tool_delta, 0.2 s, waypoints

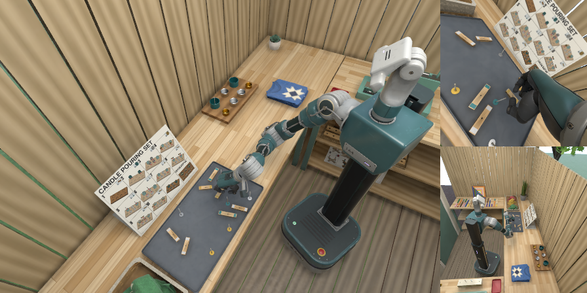R -41 1082 571, 0 100 -1, -99 0 16, 4, tips 17 33 106, 18 61 108, 6 43 74, -10 41 66, -21 39 59. Base. Camera 1187, -5 79 61, 100 6 0

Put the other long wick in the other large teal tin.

R501498519500500500501t501499500i500500500m500500500l500500500 B500500500
